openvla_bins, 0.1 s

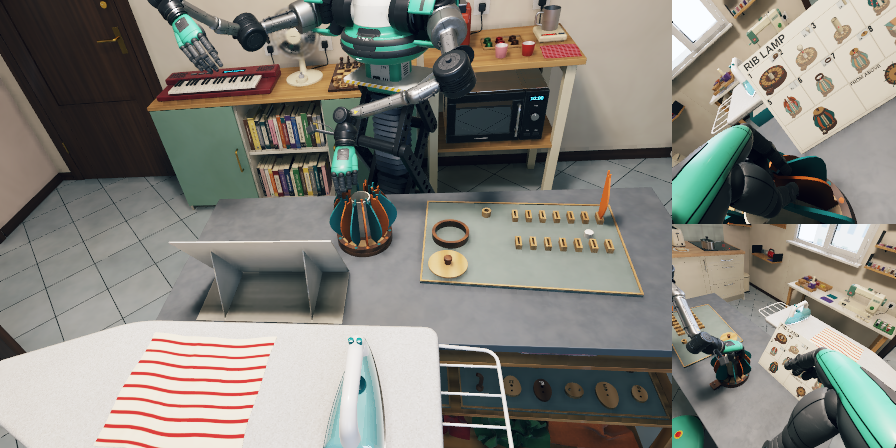R -344 -475 1311, 52 58 63, 28 58 -77, 96, tips 15 -12 123, 21 106 124, 4 106 125, -13 107 122, -28 104 102. L 14 -93 1371, 7 83 55, 12 -55 83, 2, tips 16 -35 124, 16 -60 126, 6 -43 73, -10 -41 63, -21 -39 59. Base. Camera 1764, -13 -76 -63

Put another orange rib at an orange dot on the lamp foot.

128 128 128 128 128 128 255 128 128 128 128 128 128 128 128 128 128 128 128 128 128 128 130 127 126 134 127 132 5 128 128 128 128 128 128 128 127 129 129 128 129 128 128 128 128 128 128
